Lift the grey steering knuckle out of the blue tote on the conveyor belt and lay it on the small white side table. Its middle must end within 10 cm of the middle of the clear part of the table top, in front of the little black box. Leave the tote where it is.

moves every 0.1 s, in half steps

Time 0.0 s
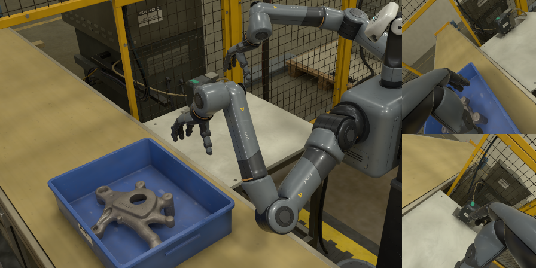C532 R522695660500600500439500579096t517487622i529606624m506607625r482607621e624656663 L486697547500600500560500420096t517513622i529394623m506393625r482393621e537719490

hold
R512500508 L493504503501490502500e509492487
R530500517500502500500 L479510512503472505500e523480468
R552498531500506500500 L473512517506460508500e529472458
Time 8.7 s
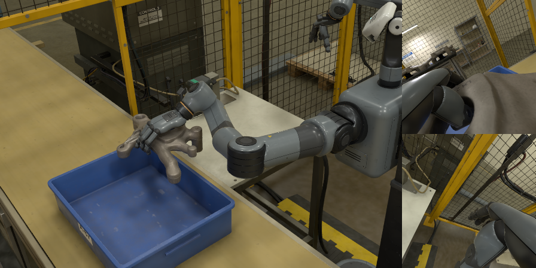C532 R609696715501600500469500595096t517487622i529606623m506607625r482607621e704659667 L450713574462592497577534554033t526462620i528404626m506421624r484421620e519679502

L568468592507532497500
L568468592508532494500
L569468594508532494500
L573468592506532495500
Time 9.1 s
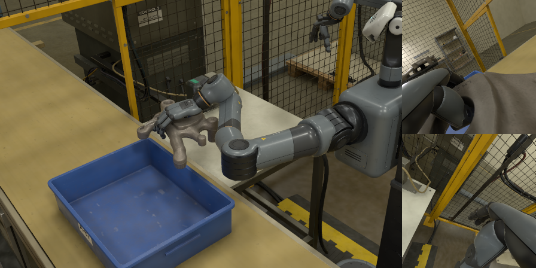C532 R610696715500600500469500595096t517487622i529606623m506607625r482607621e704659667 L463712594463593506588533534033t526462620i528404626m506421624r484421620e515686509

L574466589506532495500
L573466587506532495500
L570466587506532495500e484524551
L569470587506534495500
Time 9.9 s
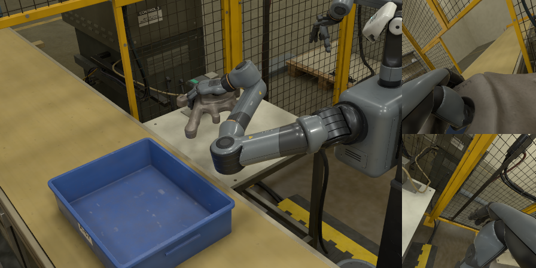C532 R610696715500600500469500595096t517487622i529606623m506607625r482607621e704659667 L490711634470593523594533489033t526462619i528404626m506421624r485421620e509698533

L568474586504532494500
L566480582504532494500e502510561
L566486582503532492500e503510558
L565496580503532492500e506510552
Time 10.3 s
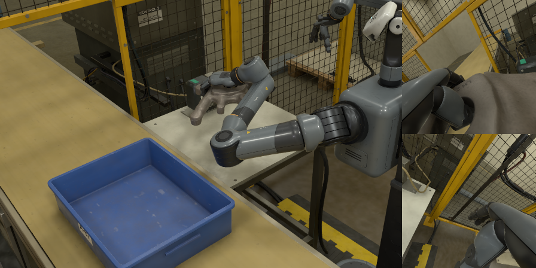C532 R610696715500600500469500595096t517487622i529606623m506607625r482607621e704659667 L503713653476593529589533467033t526462619i528404626m506421624r485421620e509701547

L564508576504532494500
L558528568502528495500e511520539
L548544557501522493500e511526534
L537560542501514493500e513530525
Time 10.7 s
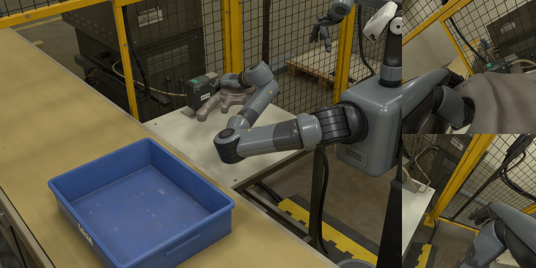C532 R610696715500600500469500595096t517487622i529606623m506607625r482607621e704659667 L514725670483593533580533450033t526462619i528404626m506421624r485421620e512707556

L529568529501508493500e516532517
L522572514e516532506
L515566504e513530500
L510552498e510524498
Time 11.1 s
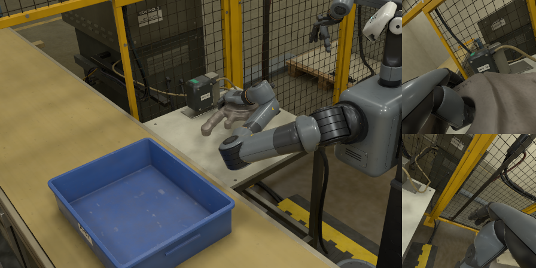C532 R610696716500600500469500595096t517487622i529606623m506607625r482607621e704659667 L517746675484593533578532447033t526462619i528404626m506421624r485421620e516716558

L507538497e507518497
L506522495e505510497
L506514495e504506498
L506508495e503506501
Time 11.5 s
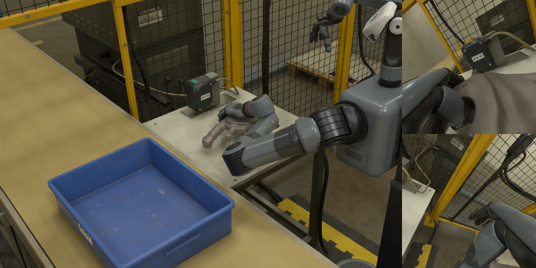C532 R610696716500600500469500595096t517487622i529606623m506607625r482607621e704659667 L518759675485593534578533447033t526462619i528404626m506421624r485421620e518720557

L506508493e503506501
L504508494e503504501
L505502496e501500502
L505492496e499498503
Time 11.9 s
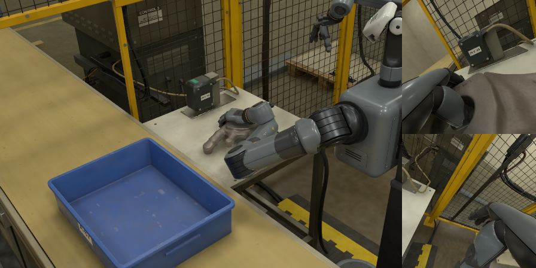C532 R610696715500600500469500595096t517487622i529606623m506607625r482607621e704659667 L518765675485593534579532447032t526461619i528404626m506421624r485421620e520723557

Le499498503
Le498498501
Le498498501
R503496497 Le498498501
Le498498501
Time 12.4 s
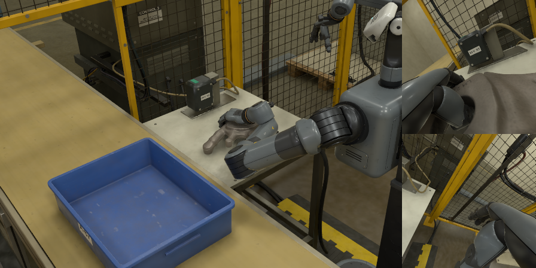C532 R610696715500600500469500595096t517487622i529606623m506607625r482607621e704659667 L518765675486593534579531447032t526461619i528404626m506421624r485421620e520723557

L505508497t502476487i499507501m500506499r501507499e498496501
L504506498t501491497i500503501m500502500r500503500
L503504497t500501500i500499500m500499500r500499500
L503502497t500502500i500499500m500499500r500499500
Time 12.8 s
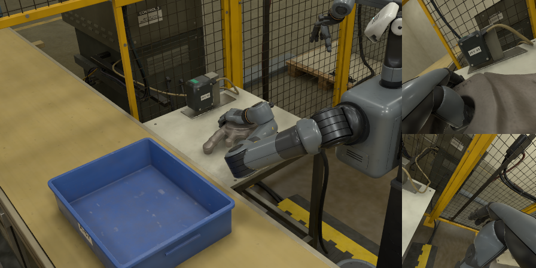C532 R610695715500600500469500595096t517487622i529606623m506607625r482607621e704659667 L518765675486593535579532447036t526463620i528400626m506420624r484420620e519722557

L503502497t500501500i500501500m500498500r500498500
L504500494t501500500i500501500m500498500r500498500
L504500494t500506501i500497499m500494500r499494500
L504500494t496524503i501494498m500488500r499489500
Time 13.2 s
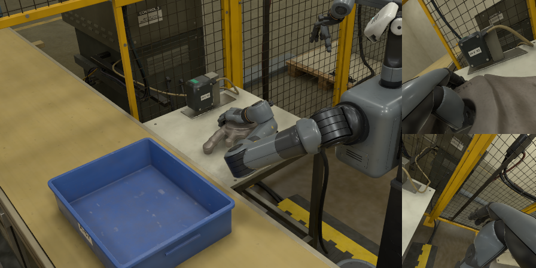C532 R610696715500600500469500595096t517487622i529606623m506607625r482607621e704659667 L518764676487593535579531447043t525469621i528401626m506417625r484417620e519722558

L502498495t493539501i501492497m500481499r498483500
R502498499 L497488495t493537501i501492498m500477498r498483500
L494474496t496521499i501495498m500486499r499490500
L491456495500500500500t498509499m500495501r499494500
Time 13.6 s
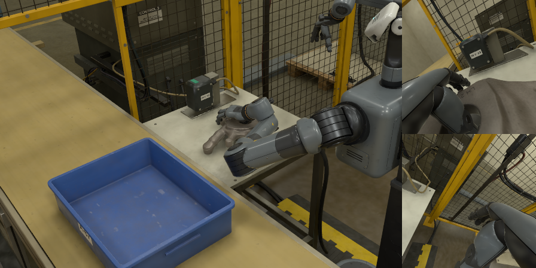C532 R611696715500600500469500595096t517487622i529606623m506607625r482607621e704659667 L518760675487593534579531447096t518509623i529395624m506393623r482398621e518721558

L493440494m500502501
L491424491e483466497
L492412486
L500410471
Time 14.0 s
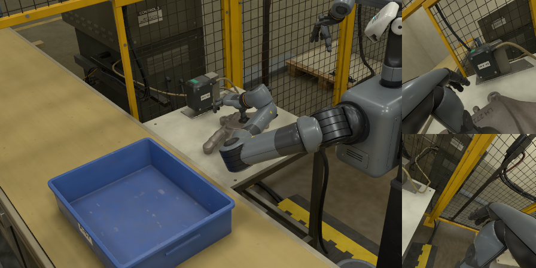C532 R611695715500600500469500595096t517487622i529606623m506607625r482607621e704659667 L516744673487593535579531447096t517511622i529394623m506395624r482395621e515714556

L511414457e480464476
L516424453
L514438458
L512454468
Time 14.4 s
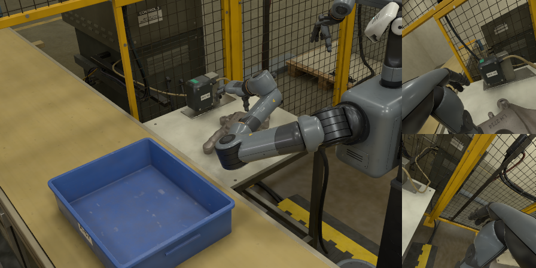C532 R611695715500600500469500595096t517487622i529606623m506607625r482607621e704659667 L519728664487593535579531447096t517511622i529394623m506395624r482395621e511708550

L507468477
L503484488
L500494496
hold
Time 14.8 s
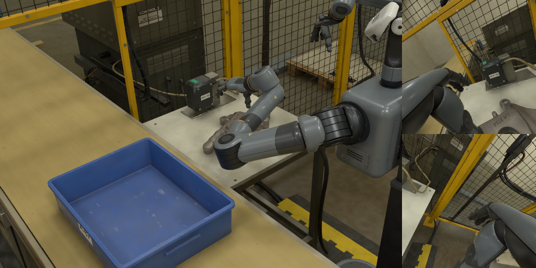C532 R611695715500600500469500595096t517487622i529606623m506607625r482607621e704659667 L520723661487593535579531447096t517511622i529394623m506395624r482395621e511706549

hold
hold
Li500502501
hold
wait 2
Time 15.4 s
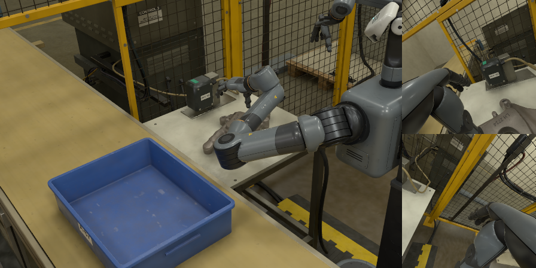C532 R611695715500600500469500595096t517487622i529606623m506607625r482607621e704659667 L520724661487593535579531447096t517511622i529396624m506395624r482395621e511706549

hold
hold
hold
L500500500
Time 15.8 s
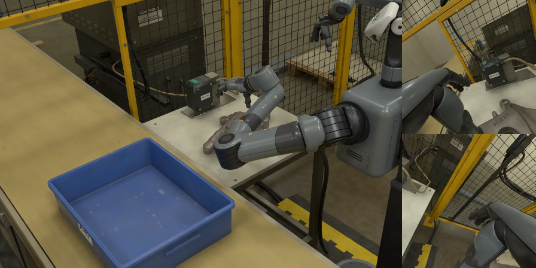C532 R611695715500600500469500595096t517487622i529606623m506607625r482607621e704659667 L520724661487593535579531447096t517511622i529396624m506395624r482395621e511706549

hold
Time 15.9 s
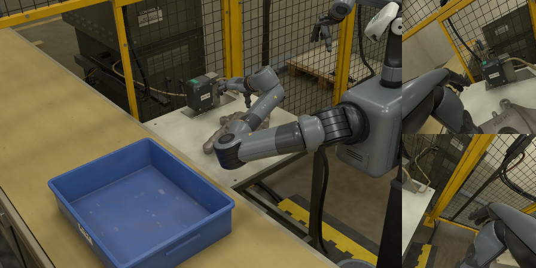C532 R611695715500600500469500595096t517487622i529606623m506607625r482607621e704659667 L520724661487593535579531447096t517511622i529396624m506395624r482395621e511706549

hold
hold
hold
hold
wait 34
done
